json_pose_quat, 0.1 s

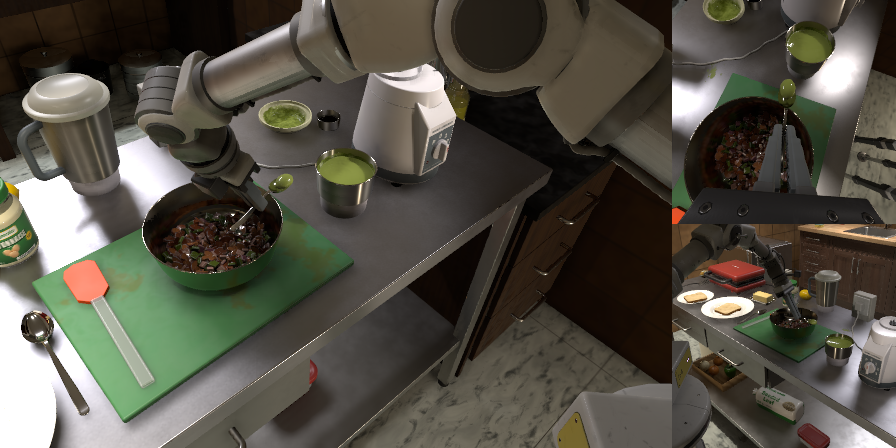R 408 518 127, 42 -22 -88, -47 -88 0, 6. Camera -145 390 621, 72 1 -69, 6 -100 5
{"arm": {"position": [0.408, 0.518, 0.127], "rotation": [0.058, 0.940, -0.235, 0.240], "gripper": 0.006}}

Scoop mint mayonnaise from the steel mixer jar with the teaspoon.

{"arm": {"position": [0.365, 0.548, 0.128], "rotation": [0.057, 0.943, -0.244, 0.217], "gripper": 0.000}}
